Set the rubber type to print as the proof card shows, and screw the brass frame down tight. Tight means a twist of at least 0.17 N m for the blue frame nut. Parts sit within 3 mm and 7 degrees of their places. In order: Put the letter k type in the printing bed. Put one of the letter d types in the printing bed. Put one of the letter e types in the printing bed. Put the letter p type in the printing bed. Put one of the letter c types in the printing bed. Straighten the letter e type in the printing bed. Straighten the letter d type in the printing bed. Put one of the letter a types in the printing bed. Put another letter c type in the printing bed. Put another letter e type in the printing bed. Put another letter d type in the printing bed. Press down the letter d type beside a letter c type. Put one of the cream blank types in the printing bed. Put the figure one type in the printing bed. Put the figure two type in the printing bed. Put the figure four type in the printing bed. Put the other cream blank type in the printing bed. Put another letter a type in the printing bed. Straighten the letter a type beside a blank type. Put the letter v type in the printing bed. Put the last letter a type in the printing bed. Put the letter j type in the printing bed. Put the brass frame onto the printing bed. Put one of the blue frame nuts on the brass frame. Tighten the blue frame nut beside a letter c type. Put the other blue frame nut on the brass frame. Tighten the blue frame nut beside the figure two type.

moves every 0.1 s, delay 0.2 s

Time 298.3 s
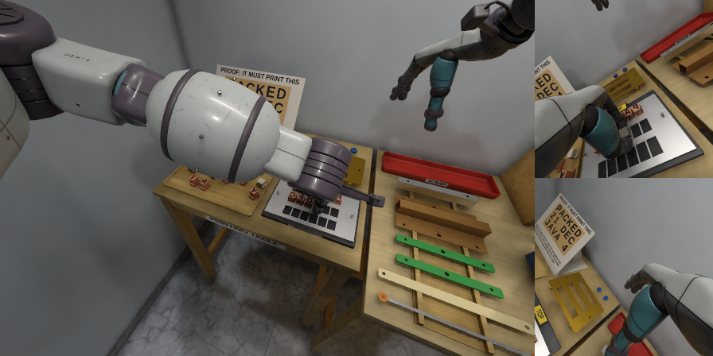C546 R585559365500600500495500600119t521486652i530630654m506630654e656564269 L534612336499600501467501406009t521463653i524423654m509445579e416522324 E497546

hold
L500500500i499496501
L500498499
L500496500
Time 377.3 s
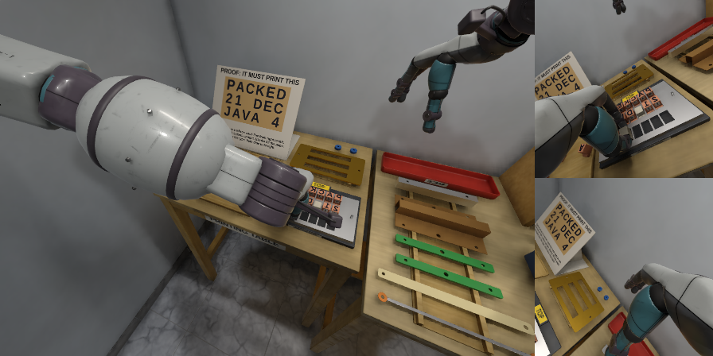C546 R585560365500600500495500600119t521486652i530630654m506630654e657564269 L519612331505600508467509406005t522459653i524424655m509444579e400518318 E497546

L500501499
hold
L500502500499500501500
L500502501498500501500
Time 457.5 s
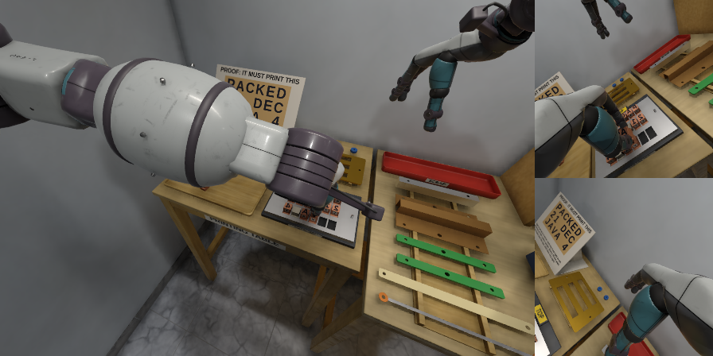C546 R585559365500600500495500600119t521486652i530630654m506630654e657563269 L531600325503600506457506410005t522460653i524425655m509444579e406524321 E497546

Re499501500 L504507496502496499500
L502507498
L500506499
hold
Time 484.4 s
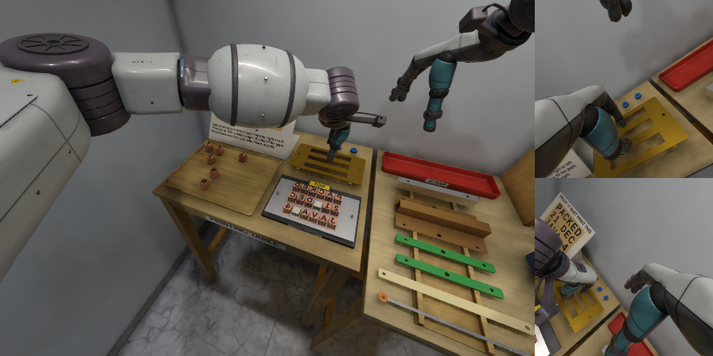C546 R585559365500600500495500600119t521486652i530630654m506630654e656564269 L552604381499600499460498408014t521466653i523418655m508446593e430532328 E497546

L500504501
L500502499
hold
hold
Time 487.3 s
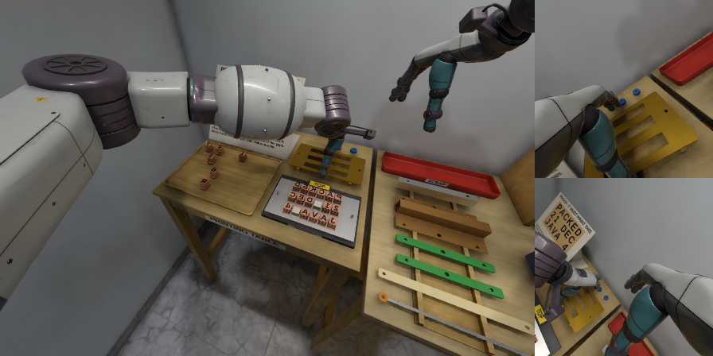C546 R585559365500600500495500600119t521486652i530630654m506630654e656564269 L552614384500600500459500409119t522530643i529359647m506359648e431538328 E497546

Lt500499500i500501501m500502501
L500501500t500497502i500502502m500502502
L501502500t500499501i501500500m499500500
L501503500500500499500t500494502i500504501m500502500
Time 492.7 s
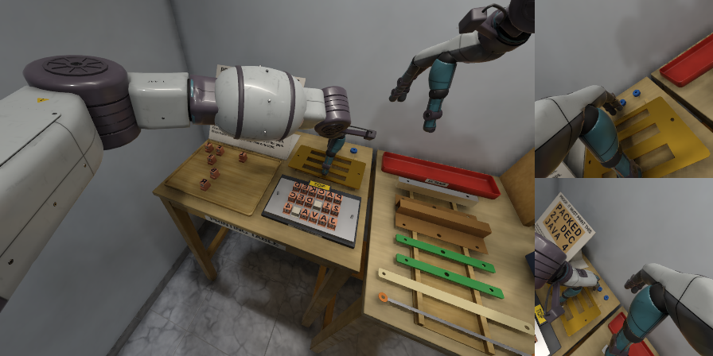C546 R585560365500600500495500600119t521486652i530630654m506630654e656564269 L553614384501600501459501409119t522517649i530366650m506368652e431539328 E497546

hold
hold
L499500499
L499500497500501500500
L498501495501502500500
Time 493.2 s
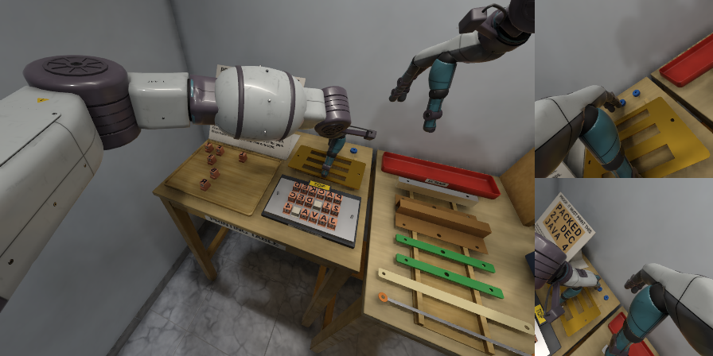C546 R585560365500600500495500600119t521486652i530630654m506630654e656564269 L553614384501600501459501409119t522523647i530362648m506361649e431539328 E497546

L498501495501502500500
L498501495501502500500
L498501495500502500500
L498503495500502500500
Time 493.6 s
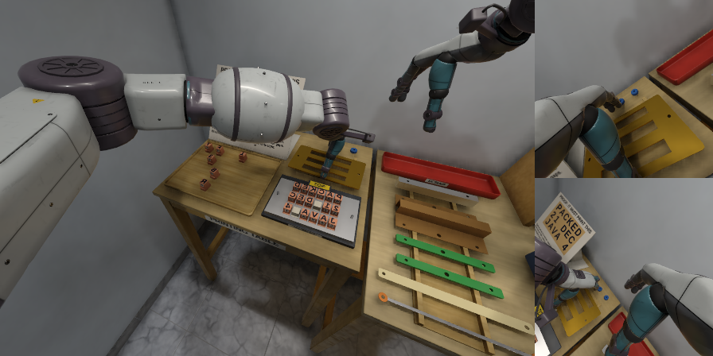C546 R585560365500600500495500600119t521486652i530630654m506630654e657564269 L552614382501600502457502410119t522523647i530362648m506361649e430539328 E497546

L498504497
L499506499500501500500
L500506500e501500500
L500506500
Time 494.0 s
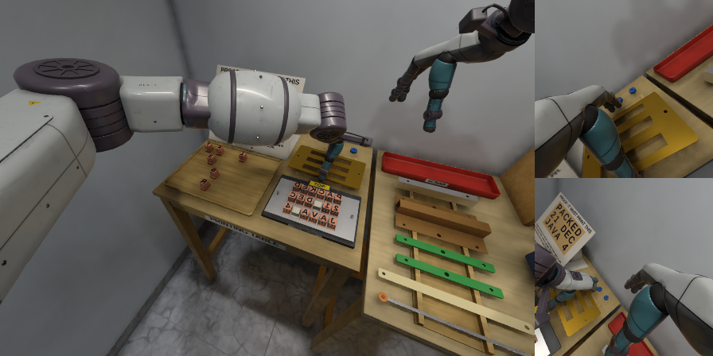C546 R585560365500600500495500600119t521486652i530630654m506630654e657564269 L551615381501600503455503411119t522523647i530362648m506361649e428539328 E497546

L500505500
L500505500
L500503500
L500503500
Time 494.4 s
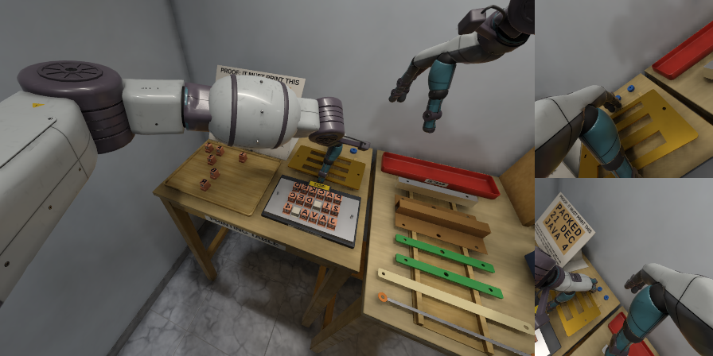C546 R585560365500600500495500600119t521486652i530630654m506630654e656564269 L551618381501600503454503411119t522523647i530362648m506361649e428540328 E497546

L500503500
L500503500
L500503500
L500503500
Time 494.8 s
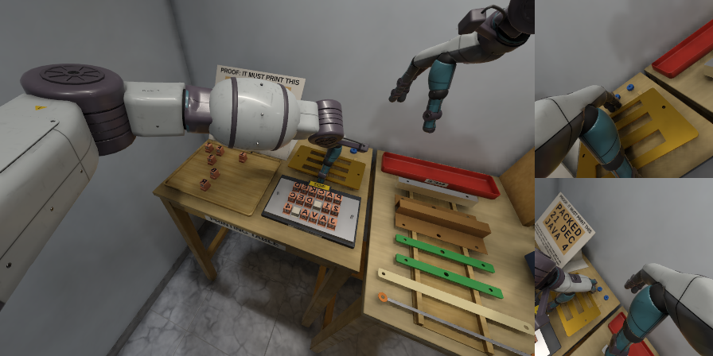C546 R585560365500600500495500600119t521486652i530630654m506630654e657564269 L551619381501600503454503411119t522523647i530362648m506361649e428541328 E497546

L500503500
hold
L500500500
hold
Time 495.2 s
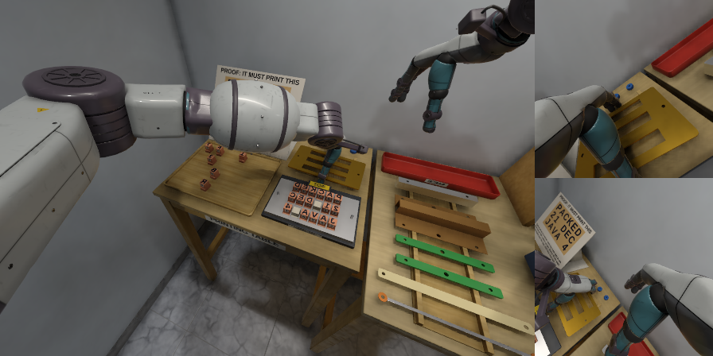C546 R585560365500600500495500600119t521486652i530630654m506630654e657564269 L551620381501600503454503411119t522523646i530362648m506361649e428542328 E497546

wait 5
Lt500496502i500503502m500503502
Lt500493504i500506504m500507504
Lt500490505i500509505m500510505
Lt500493504i500501501m500501500
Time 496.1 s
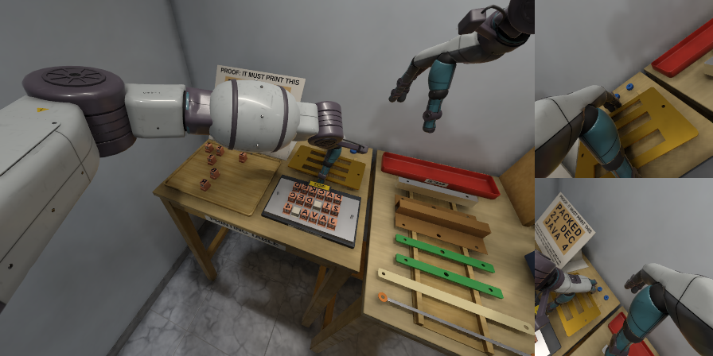C546 R585560365500600500495500600119t521486652i530630654m506630654e657564269 L551620381501600503454503411119t522522647i530362649m506361650e428542328 E497546

Lt500495501i500503500m500502499
Lt500485503i500509502m500506500
Lt500475504i500516504m500511502
L500502500
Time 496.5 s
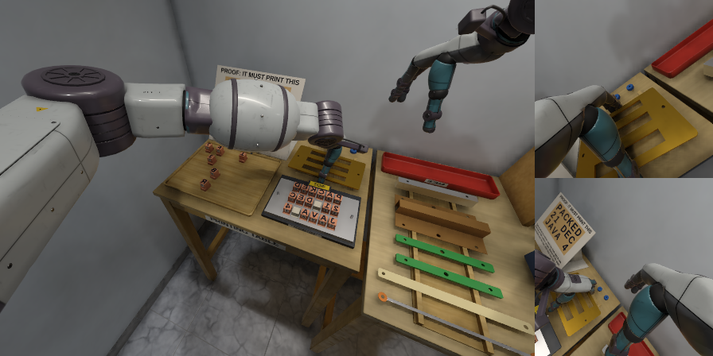C546 R585560365500600500495500600119t521486652i530630654m506630654e657564269 L551619381501600503454503411119t521519650i530366651m505363651e428542328 E497546

Lt501476504i500516504m501512502
Li499517504
hold
L500502500
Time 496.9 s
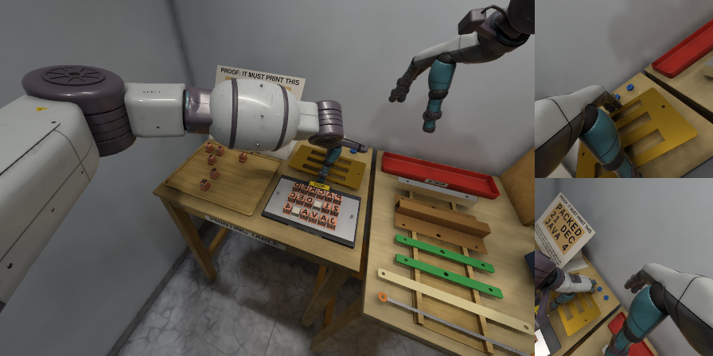C546 R585560365500600500495500600119t521486652i530630654m506630654e657564269 L551619381501600503454503411119t521515650i530368652m505366652e428542328 E497546

hold
hold
L500500500
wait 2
L500498500
L500497500
L500496500
L500495500
L500494500
hold
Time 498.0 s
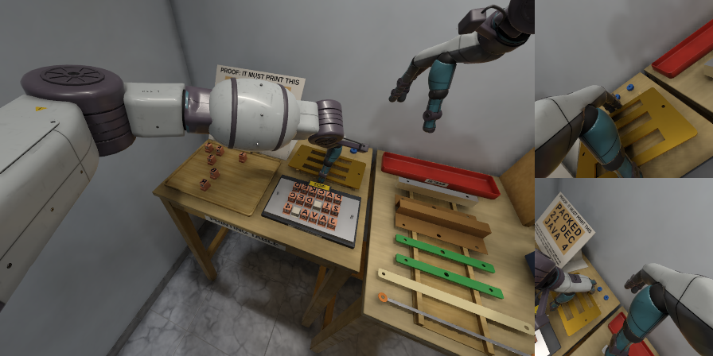C546 R585560365500600500495500600119t521486652i530630654m506630654e656564269 L551619380501600503454503411119t522514650i530367651m506367652e428542327 E497546

hold
hold
hold
hold
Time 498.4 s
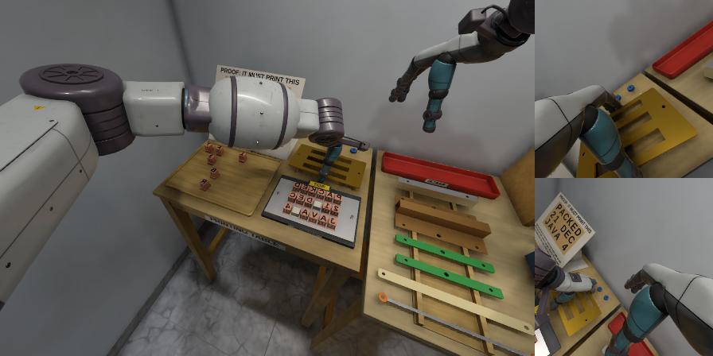C546 R585560365500600500495500600119t521486652i530630654m506630654e656564269 L551618381501600502454503411119t522514650i530367651m506367652e428541327 E497546

Lt500479504i499518505
hold
hold
hold
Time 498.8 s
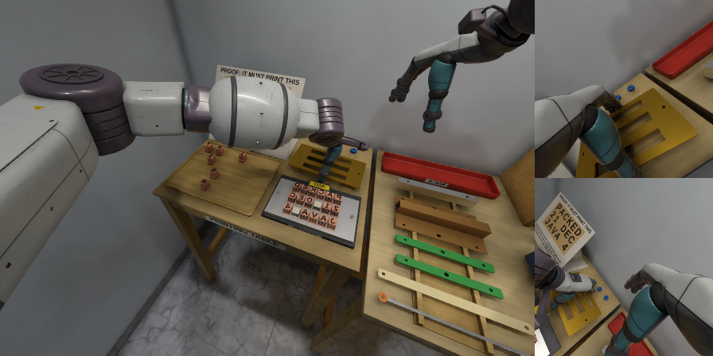C546 R585560365500600500495500600119t521486652i530630654m506630654e656564269 L551618381501600502454503411119t522515650i530368652m506368652e428541327 E497546

hold
hold
hold
hold
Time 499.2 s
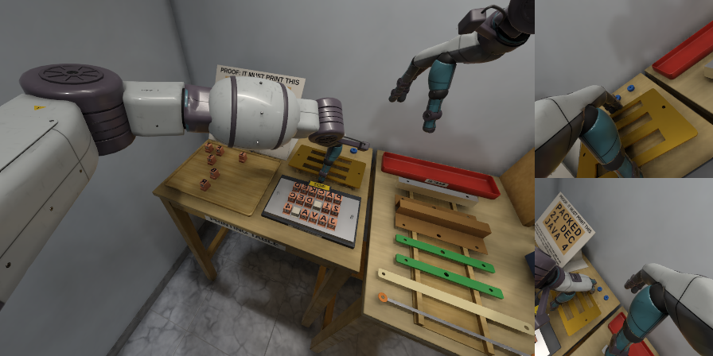C546 R585560365500600500495500600119t521486652i530630654m506630654e656564269 L551618381501600503454503411119t522515650i530368652m506368652e428541327 E497546

hold
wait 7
Lt499484503i500515504m499507502
Lt499487502i500514503m499507501
Lt499488502m500507501
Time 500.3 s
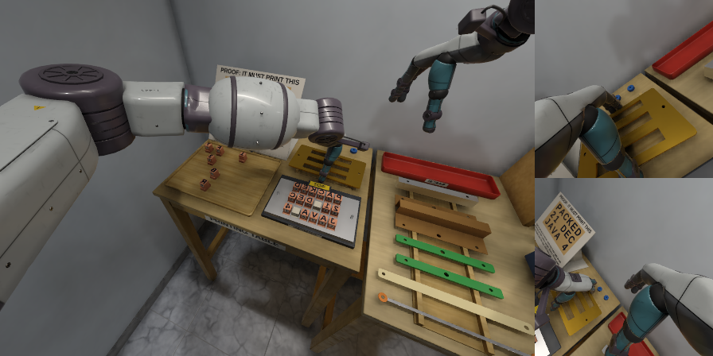C546 R585560365500600500495500600119t521486652i530630654m506630654e656564269 L551618381501600503454503411119t523514651i530367652m506367652e428541327 E497546

Lt499489502i500514504
L500499499i500515505
L500500499t498487502i500516505m500508501
L500502499
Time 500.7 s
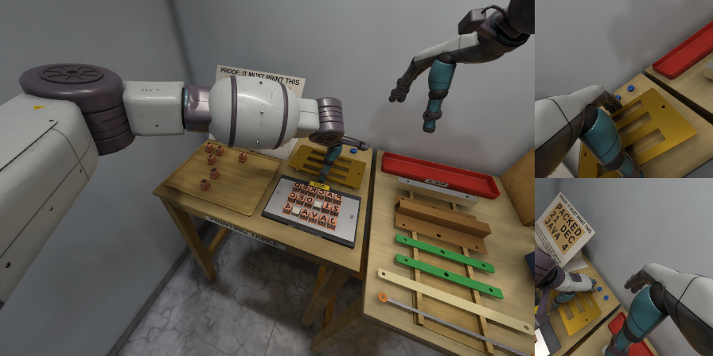C546 R585560365500600500495500600119t521486652i530630654m506630654e656564269 L551618381501600502454502411119t523514651i530366651m506366652e428541327 E497546

L500503499t499492502i500511503m500505501
Lt500497500i500504501m500502500
Lt501500500i500500499m500500499
Lt500501500i500499499m500499499
